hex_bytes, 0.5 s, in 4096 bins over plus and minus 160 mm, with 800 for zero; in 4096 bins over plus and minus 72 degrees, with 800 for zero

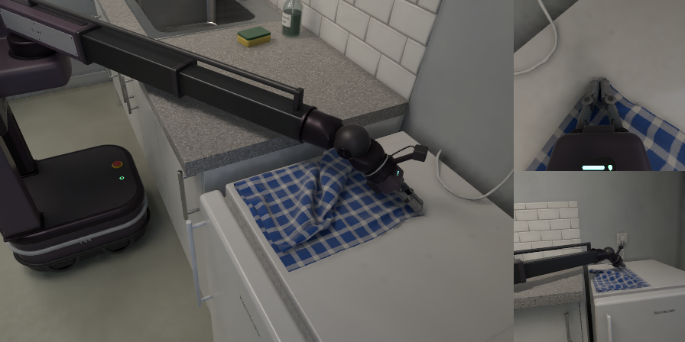R 352 605 586, 75 58 -32, -39 -1 -92, 4. Camera 1473, 2 66 75, 100 -3 0

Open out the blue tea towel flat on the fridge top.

A227FF6828047FB803E65
